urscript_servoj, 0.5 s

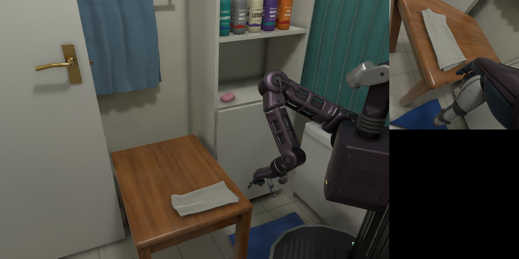R joints 121 -1 -130 144 -121 75 -22, 328 -6 572, -3 0 -100, 98 -17 -3, 59, tips 13 -9 103, 13 88 104, 5 36 62, -8 34 55, -18 33 50. Torso joints 298. Camera 239 829 1299, 34 -80 -49, -92 -38 -2
servoj([2.1035, -0.0125, -2.2639, 2.5069, -2.1047, 1.3009, -0.3776])
rq_move(68)
set_thumb([0.013, -0.009, 0.103])
set_index([0.013, 0.088, 0.104])
set_middle([0.005, 0.036, 0.062])
set_ring([-0.008, 0.034, 0.055])
set_little([-0.018, 0.033, 0.050])
set_torso([0.298])

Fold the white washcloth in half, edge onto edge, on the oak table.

halt
